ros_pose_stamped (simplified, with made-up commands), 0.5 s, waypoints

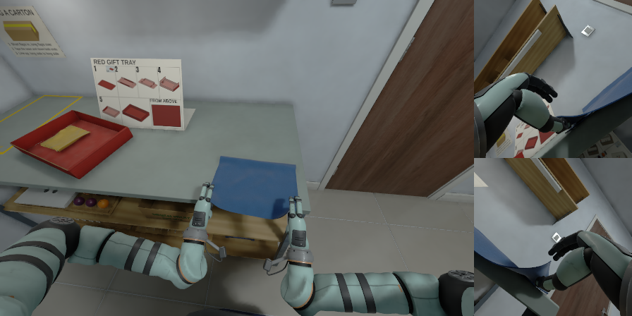R 455 -100 816, 93 0 -37, 37 0 93, 42, tips 12 11 105, 18 67 106, 4 66 105. L 468 147 819, 91 1 -42, -42 0 -91, 42, tips 13 -12 105, 18 -66 105, 3 -66 105. Base. Head 8 36. Camera 178 12 1311, 67 11 -73, 14 -99 -3
right_pose: {position: {x: 0.4548, y: -0.0996, z: 0.8159}, orientation: {x: 0.586, y: 0.586, z: 0.396, w: 0.396}}
right_gripper: {position: 0.0424}
right_thumb: {thumb_x: 0.0123, thumb_y: 0.0115, thumb_z: 0.1047}
right_index: {index_x: 0.0177, index_y: 0.0667, index_z: 0.1055}
right_middle: {middle_x: 0.0038, middle_y: 0.0662, middle_z: 0.1054}
left_pose: {position: {x: 0.4678, y: 0.1471, z: 0.8190}, orientation: {x: -0.599, y: 0.594, z: -0.379, w: 0.381}}
left_gripper: {position: 0.0422}
left_thumb: {thumb_x: 0.0126, thumb_y: -0.0116, thumb_z: 0.1047}
left_index: {index_x: 0.0177, index_y: -0.0665, index_z: 0.1052}
left_middle: {middle_x: 0.0034, middle_y: -0.0664, middle_z: 0.1051}
base: {forward: 0.0000, left: 0.0000, turn_left: 0.000}
head: {pan: 0.138, tilt: 0.629}

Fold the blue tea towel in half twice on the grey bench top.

right_pose: {position: {x: 0.4498, y: -0.0994, z: 0.8073}, orientation: {x: 0.586, y: 0.586, z: 0.396, w: 0.395}}
right_gripper: {position: 0.0258}
right_thumb: {thumb_x: 0.0124, thumb_y: 0.0196, thumb_z: 0.1047}
right_index: {index_x: 0.0177, index_y: 0.0560, index_z: 0.1056}
right_middle: {middle_x: 0.0039, middle_y: 0.0568, middle_z: 0.1054}
left_pose: {position: {x: 0.4630, y: 0.1467, z: 0.8100}, orientation: {x: -0.599, y: 0.594, z: -0.379, w: 0.381}}
left_gripper: {position: 0.0264}
left_thumb: {thumb_x: 0.0127, thumb_y: -0.0197, thumb_z: 0.1047}
left_index: {index_x: 0.0176, index_y: -0.0572, index_z: 0.1052}
left_middle: {middle_x: 0.0034, middle_y: -0.0572, middle_z: 0.1051}
base: {forward: -0.0001, left: -0.0001, turn_left: 0.000}
head: {pan: 0.131, tilt: 0.629}
